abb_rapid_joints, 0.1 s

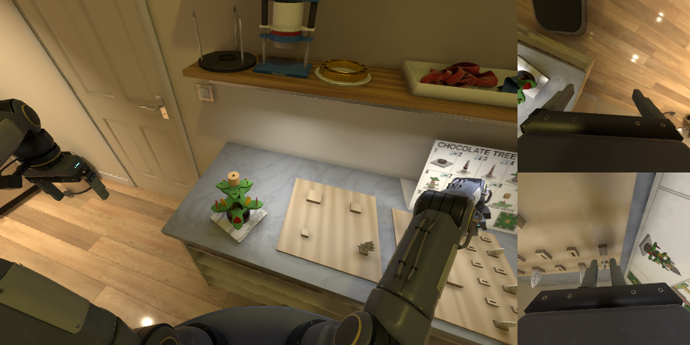R joints 38 64 -42 35 -8 53 69, 408 -802 909, -20 -54 -82, 93 -36 0, 22. L joints 4 11 -25 78 -13 82 -28, 400 462 1164, 0 0 -100, 0 100 0, 110. Torso joints 570. Base. Camera 54 -3 1586, 70 -2 -71, -3 -100 0
T_ROB_R: MoveAbsJ [38.4,64.2,-41.8,34.8,-7.6,53.2,69.1], vmax, fine, tool0;
T_ROB_R: g_MoveTo 21.8;
T_ROB_L: MoveAbsJ [3.9,11.0,-25.4,78.5,-13.0,82.0,-27.7], vmax, fine, tool0;
T_ROB_L: g_MoveTo 110.0;
Set_torso [569.8];
Set_base [0.0,0.0,0.0];

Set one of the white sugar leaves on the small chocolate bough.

T_ROB_R: MoveAbsJ [38.3,64.3,-41.8,34.9,-7.6,53.0,69.3], vmax, fine, tool0;
Set_base [0.0,0.1,0.0];
